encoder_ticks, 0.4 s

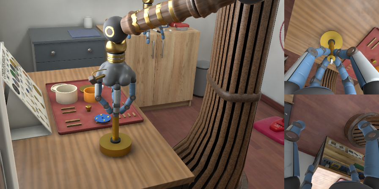R joints 105 105 -123 142 72 -58 -53, 297 -499 160, 0 0 -100, 0 100 0, 195, tips 0 -110 179, 109 0 179, 0 109 179, -109 0 179. L joints 84 96 -113 117 85 -67 -145, 506 518 164, 0 0 -100, 100 6 0, 18, tips 0 19 179, 20 1 180, 0 -19 179, -18 0 178. Torso joints 423. Base. Camera 521 1506 681, -10 -90 -42, -100 9 4
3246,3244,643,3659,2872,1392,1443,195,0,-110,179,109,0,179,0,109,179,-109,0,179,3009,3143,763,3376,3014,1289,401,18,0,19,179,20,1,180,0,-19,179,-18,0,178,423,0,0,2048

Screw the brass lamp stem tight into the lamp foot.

3245,3243,642,3658,2871,1392,1444,195,0,-110,179,109,0,179,0,109,179,-109,0,179,3007,3145,757,3375,3013,1295,155,3,0,7,172,0,1,169,3,0,169,-4,-2,170,424,0,0,2048
